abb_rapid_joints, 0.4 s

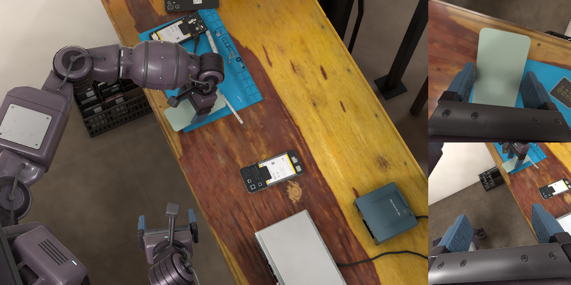R joints 120 66 -51 135 87 -56 -146, 540 22 1119, 23 77 -60, 96 -29 -1, 94. L joints 96 73 -68 74 -80 99 -151, 739 388 811, -40 -3 -92, -8 100 0, 74. Torso joints 89. Camera 490 -422 2600, 14 36 -92, 91 -42 -3
T_ROB_R: MoveAbsJ [120.0,66.1,-50.8,135.5,87.0,-55.5,-146.4], vmax, fine, tool0;
T_ROB_R: g_MoveTo 94.0;
T_ROB_L: MoveAbsJ [96.3,72.7,-68.2,74.5,-79.8,99.4,-151.0], vmax, fine, tool0;
T_ROB_L: g_MoveTo 73.9;
Set_torso [89.4];

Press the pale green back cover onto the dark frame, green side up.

T_ROB_R: MoveAbsJ [119.9,66.1,-50.9,135.4,87.0,-55.5,-146.4], vmax, fine, tool0;
T_ROB_L: MoveAbsJ [96.8,70.8,-66.9,72.2,-71.6,92.2,-121.8], vmax, fine, tool0;
T_ROB_L: g_MoveTo 63.7;
